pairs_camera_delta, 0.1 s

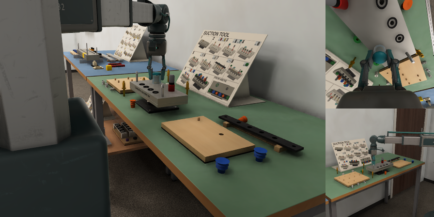R -24 -128 1040, -2 95 32, -99 -5 10, 33. Base. Camera 1109, 2 -95 -32

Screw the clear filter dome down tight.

position x=+1 y=+0 z=+0 rotation rx=+0.0 ry=-0.4 rz=-0.1 grip=-10 | base forward=+0 left=+0 turn_left=+0.0
